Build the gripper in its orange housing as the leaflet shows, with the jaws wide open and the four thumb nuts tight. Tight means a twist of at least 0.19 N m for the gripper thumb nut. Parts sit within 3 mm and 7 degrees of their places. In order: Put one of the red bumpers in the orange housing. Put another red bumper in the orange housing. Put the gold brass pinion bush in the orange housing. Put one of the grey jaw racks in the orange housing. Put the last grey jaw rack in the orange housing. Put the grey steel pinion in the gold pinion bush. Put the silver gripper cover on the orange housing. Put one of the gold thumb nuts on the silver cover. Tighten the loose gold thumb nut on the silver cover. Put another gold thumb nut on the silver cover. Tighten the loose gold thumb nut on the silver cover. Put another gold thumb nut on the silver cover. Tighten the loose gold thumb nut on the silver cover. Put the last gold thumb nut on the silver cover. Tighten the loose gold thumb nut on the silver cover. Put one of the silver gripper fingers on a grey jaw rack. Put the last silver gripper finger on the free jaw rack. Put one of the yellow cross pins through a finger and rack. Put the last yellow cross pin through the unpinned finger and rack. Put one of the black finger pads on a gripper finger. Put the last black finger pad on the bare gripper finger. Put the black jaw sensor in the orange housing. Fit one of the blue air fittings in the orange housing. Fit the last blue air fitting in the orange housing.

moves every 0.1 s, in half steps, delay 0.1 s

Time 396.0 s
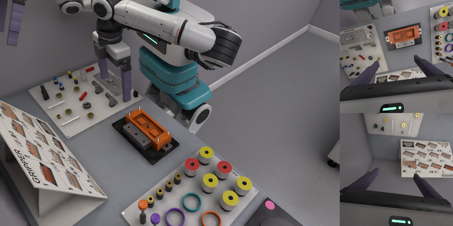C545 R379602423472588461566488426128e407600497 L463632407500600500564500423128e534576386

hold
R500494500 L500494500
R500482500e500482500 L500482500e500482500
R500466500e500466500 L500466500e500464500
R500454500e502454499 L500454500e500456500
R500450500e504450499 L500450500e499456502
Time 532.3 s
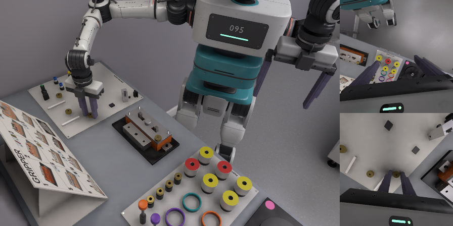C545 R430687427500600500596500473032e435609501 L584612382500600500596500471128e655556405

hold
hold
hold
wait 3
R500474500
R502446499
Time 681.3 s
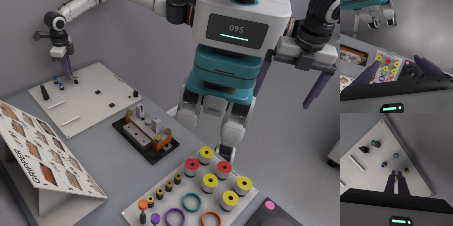C545 R395679480500600500502500600011e444597535 L584612382500600500596500471128e655556405

R520406489499512498500e503498505
R541424477501524498500e500498500
R568456460501540498500e500502500
R588486448501552498500e500500500
R597500444499556496500e497502495
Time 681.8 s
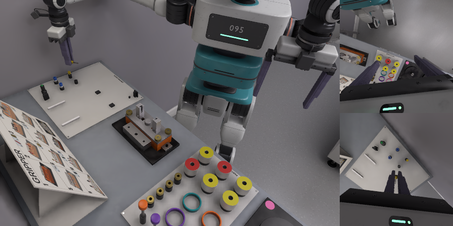C545 R404658474500600500519500598011e445597537 L584612382500600500596500471128e655556405

R598502441499556496500e493504489
R598502441499558496500
R598502441499558496500
R598500441497556495500
R596500442497558497500
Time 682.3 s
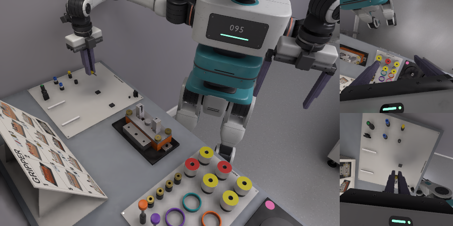C545 R430658459501600499567500574011e443597533 L584612382500600500596500471128e655556405

R596502442497558497500
R596502442497558497500
R595500442497558497500
R595500442497558497500
R595500442498558499500
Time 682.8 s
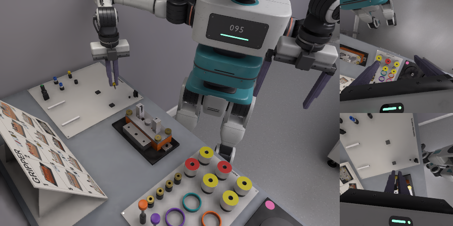C545 R456658443500600496596501529011e437599518 L584612382500600500596500471128e655556405

R595500442498558499500
R595500442498558499500e494506384
R595500442498558499500
R595498442498558499500
R595500442498558499500
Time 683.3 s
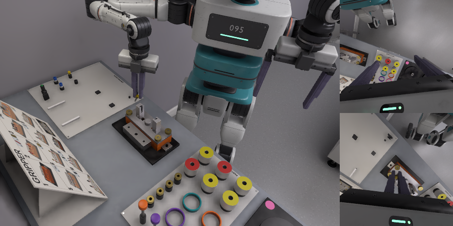C545 R481658427498600494597501476011e435601487 L584612382500600500596500471128e655556405

R593502443496558499500
R589508446496556501500e549500388
R570536459498542501500e543510419
R545566474498526499500
R519570487498514499500
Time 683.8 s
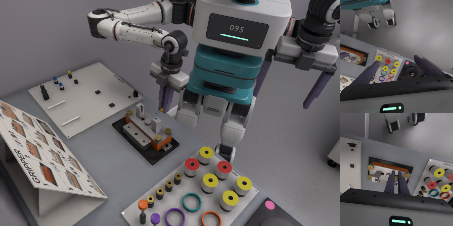C545 R505661412493600495574501432011e446603456 L584612382500600500596500471128e655556405

R505554497
R501536502
R500522500
R498512501
hold
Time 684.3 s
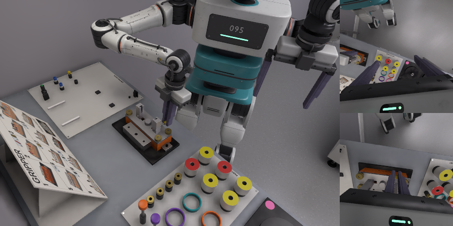C545 R507674411494600494569500428011e448610454 L584612382500600500596500471128e655556405

R500500500
hold
hold
R500500500
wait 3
R500500500503500495500
R500498500506500492500
R500496500508500492500
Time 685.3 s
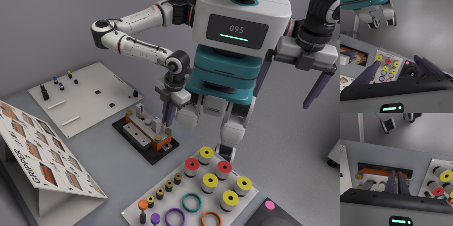C545 R507675411495600495570500428011e448610455 L584612382500600500596500471128e655556405

R499496498507500494500
R497498497
R495500495
R492502494
R493500496
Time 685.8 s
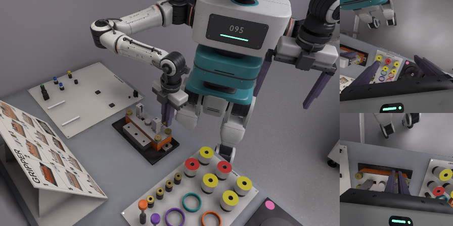C545 R507674410499600499570500428011e447610455 L584612382500600500596500471128e655556405

R497500497
R499500498
hold
hold
R495500495
R487500489
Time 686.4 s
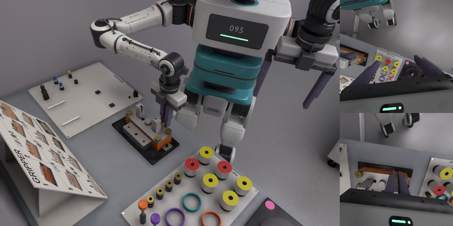C545 R506674409499600499570500428011e447610455 L584612382500600500596500471128e655556405

R486500485
R486500487
R492500492
R494500493
hold
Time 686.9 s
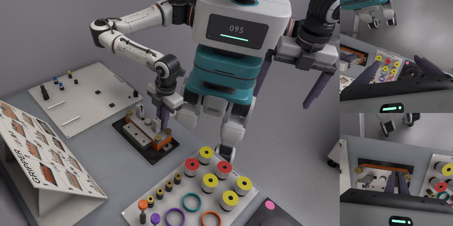C545 R503674406499600500570500428011e447610456 L584612382500600500596500471128e655556405

hold
hold
R500500500500500500510
R500500500502500499508
hold
hold
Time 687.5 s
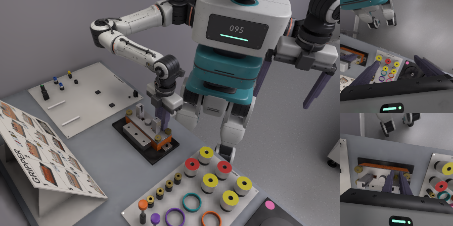C545 R503674406500600500569500428021e447610456 L584612382500600500596500471128e655556405

hold
hold
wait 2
R503476505
R506448509500502500503
R499422511e496462501
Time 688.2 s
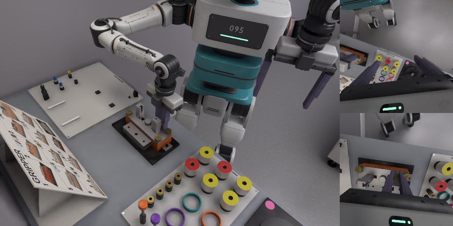C545 R503672406499600500570501428019e447609456 L584612382500600500596500471128e655556405

R483416515500504500500e489456513
R455442532500514500500
R427478554500526500500
R415498563500530500500
R413504564502530499500
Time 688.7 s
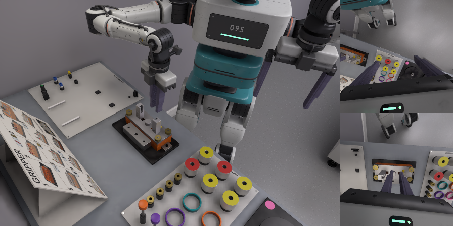C545 R494656414499600499561500421022e441602466 L584612382500600500596500471128e655556405

R413504564502530499500
R413504564502530499500
R413504564502528499500
R413504562501528502500
R413504562501530502500
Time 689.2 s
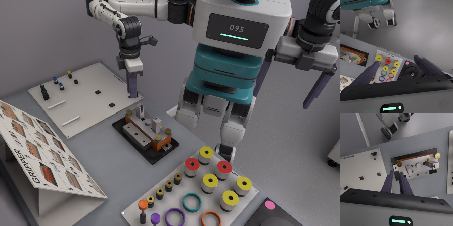C545 R470657431501600500537499407022e434601497 L584612382500600500596500471128e655556405

R413504564502530499500
R413504564502528499500
R413504564501528502500e524492583
R413504564501530502500e526498576
R413504562501530502500
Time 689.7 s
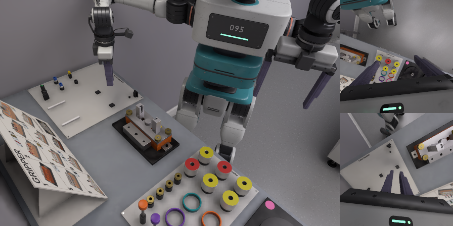C545 R447659449500600500510500400022e439598524 L584612382500600500596500471128e655556405

R413504562502530501500
R413504564502530499500
R413504562500528500500
R413504564501528502500
R413504564501530502500e514502523
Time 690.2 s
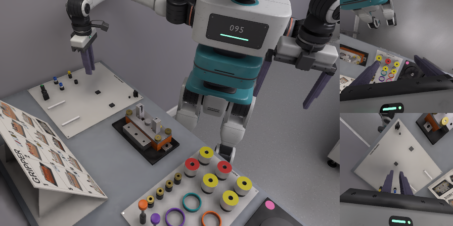C545 R423660466501600500482500402022e446596538 L584612382500600500596500471128e655556405

R413504562501530502500e510504516
R415504561501530502500e503502505
R419510560501528502500
R432536549501522502500
R451560535501516502500
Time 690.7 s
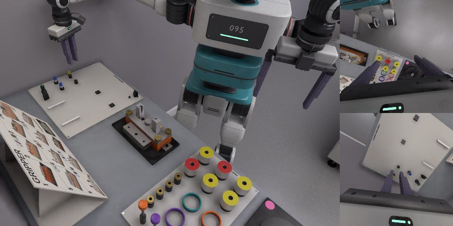C545 R400661484501600499455500411022e448597541 L584612382500600500596500471128e655556405

R475562517
R493552504501502502500
R499534498
R501520498
R502512499
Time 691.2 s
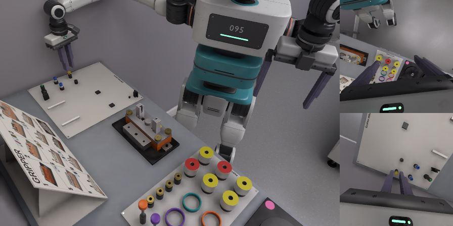C545 R393675489500600500449500414022e447597540 L584612382500600500596500471128e655556405

hold
hold
hold
hold
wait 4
R498518499
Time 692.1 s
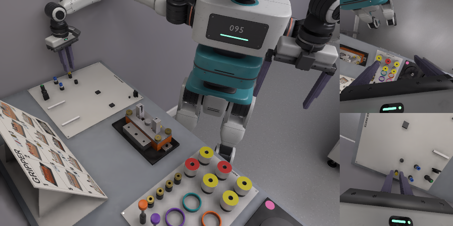C545 R394676489500600500449500414022e447597540 L584612382500600500596500471128e655556405

R498534499
R499532498
R500518500
R500508500
hold
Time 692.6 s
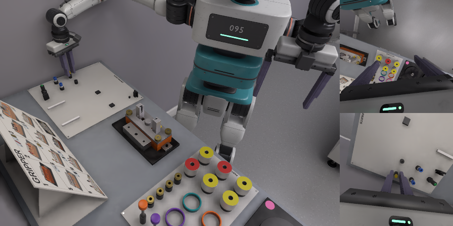C545 R393682488500600500449500414022e447597539 L584612382500600500596500471128e655556405

hold
R500500500500500500478
hold
hold
hold
hold
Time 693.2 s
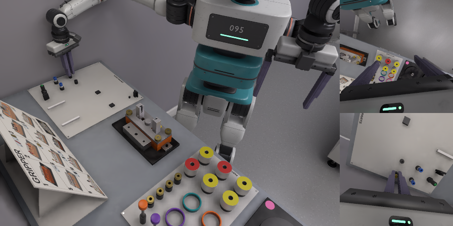C545 R393683488500600500449500414011e446597538 L584612382500600500596500471128e655556405

hold
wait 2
R500492500
R500484500
R500478500
R500476500
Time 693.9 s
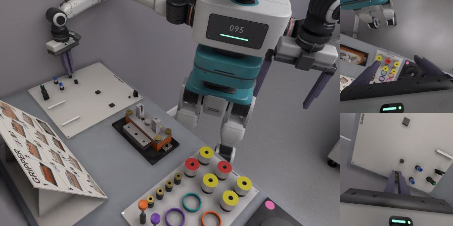C545 R393681488500600500449499414011e447597539 L584612382500600500596500471128e655556405

R499482502
R493490506
R487498507
R485506506
R491514504
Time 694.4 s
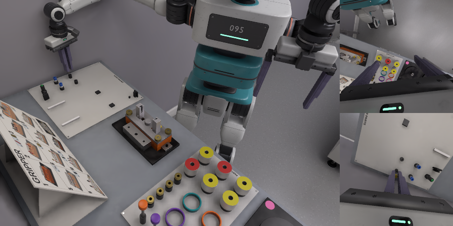C545 R392677489500600500449500414011e447596539 L584612382500600500596500471128e655556405

R498518501
R505514497e498508499
R513506493
R516504492
R520504489
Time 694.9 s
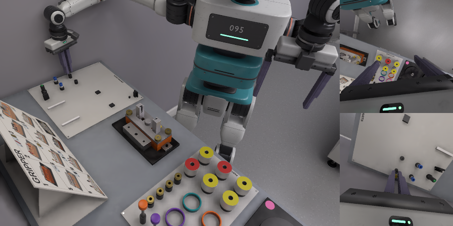C545 R391680489499600500449500414011e447597539 L584612382500600500596500471128e655556405

R520508489
R520510489
R518514491
R516516492
R513518495
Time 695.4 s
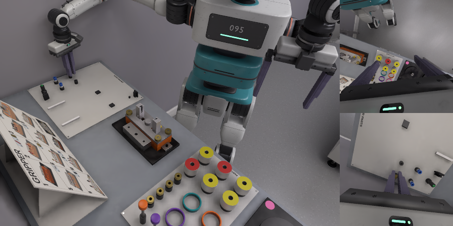C545 R395682487499600500449499414011e447597539 L584612382500600500596500471128e655556405

R509516496
R505512497
R504510499
hold
hold
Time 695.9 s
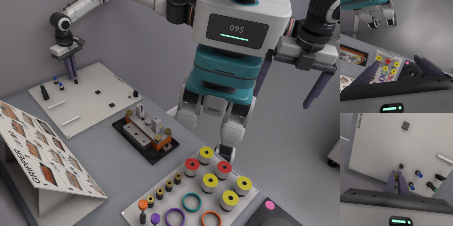C545 R397685486499600500449499414011e447597539 L584612382500600500596500471128e655556405

hold
R502476499
R504446499
R507420496500498500500
R518414491502494499500e507502511
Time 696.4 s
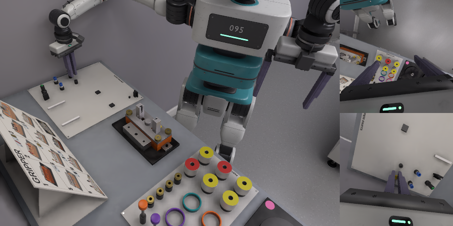C545 R397680486500600499449499414011e448597540 L584612382500600500596500471128e655556405

R547442473502482501500
R573474456503470503500
R587490446503464503500
R591494445502464501500
R591494445501464502500
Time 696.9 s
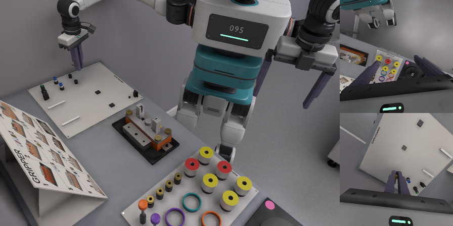C545 R412667477496600501467500406011e449596543 L584612382500600500596500471128e655556405

R591494445501464502500
R591492443501464502500e481512476
R591494443501464502500
R591494443499464502500
R591494445499464502500
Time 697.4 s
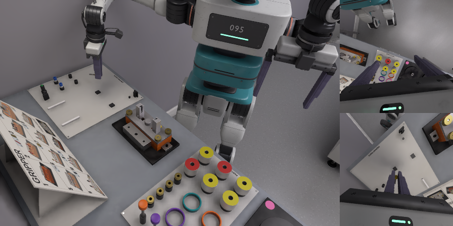C545 R436664462492600500500500400011e445597537 L584612382500600500596500471128e655555405

R589492446499464502500
R589492446499464502500
R591492443499466502500
R591492443499466502500
R591494443499464502500
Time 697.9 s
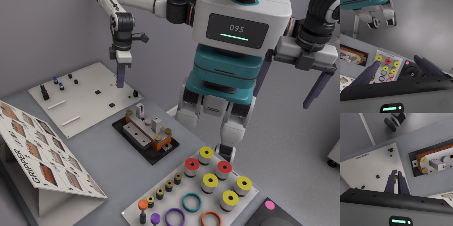C545 R461662447489599496534500406011e437599518 L584612382500600500596500471128e655556405

R591494443499464502500
R591492443497464503500
R587498446497466503500e509504382
R566526460497474503500
R542556472498482501500
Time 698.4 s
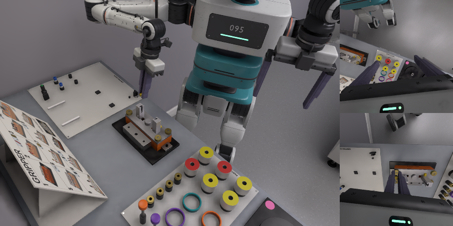C545 R485661431488599491563501422011e435602485 L584612382500600500596500471128e655556405

R520562489
R505550497
R500532500
R500520500
R500512500
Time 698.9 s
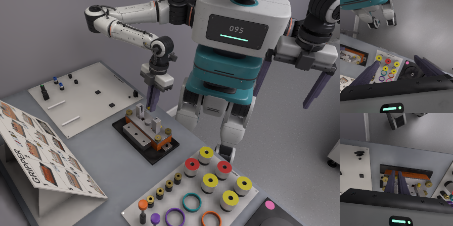C545 R491674428488599489569500427011e437608478 L584612382500600500596500471128e655556405

hold
hold
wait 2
R498500501
hold
hold
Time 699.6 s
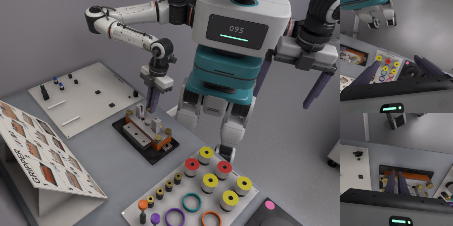C545 R491675428488599489569500427011e437608478 L584612382500600500596500471128e655556405

hold
R500500500503498497500
R501498502508498492500
R498496501510498489500
R498496501508498492500
R497498497505500495500
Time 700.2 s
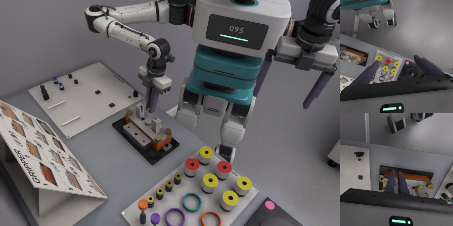C545 R491675428493600494570500428011e437608479 L584612382500600500596500471128e655556405

R497500495
R494500493
R493500496
R493500496500500500500
hold
